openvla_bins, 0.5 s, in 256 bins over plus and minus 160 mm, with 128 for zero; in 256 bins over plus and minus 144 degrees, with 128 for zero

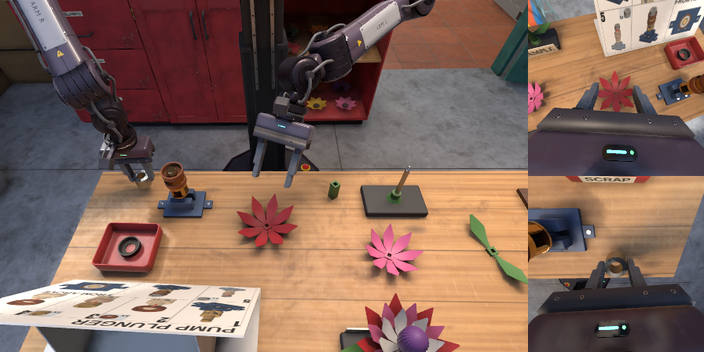R -323 0 817, 3 63 77, -100 6 -1, 40. L 17 1 648, -24 94 23, -91 -30 29, 61. Base. Camera 678, -4 -63 -77

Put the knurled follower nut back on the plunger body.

141 98 79 127 116 114 69 128 128 128 128 128 128 142 128 128 128
